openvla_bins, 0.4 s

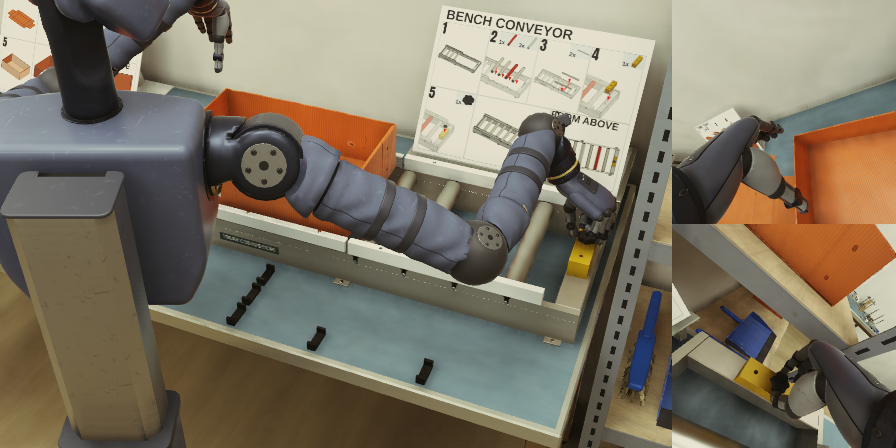R 447 19 1590, 2 79 62, 91 24 -33, 16, tips 16 26 124, 15 70 126, 7 45 69, -10 42 61, -21 41 56. L -219 -332 1716, 2 79 62, -3 62 -78, 96, tips 15 12 123, 21 -106 124, 4 -106 125, -13 -107 122, -28 -104 102. Base. Camera 1132, -2 -78 -62

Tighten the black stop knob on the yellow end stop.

128 128 128 128 128 128 60 118 122 129 135 135 129 128 128 128 128 128 128 128 128 128 128 128 128 128 128 128 255 128 128 128 128 128 128 128 128 128 128 128 128 128 128 128 128 128 128
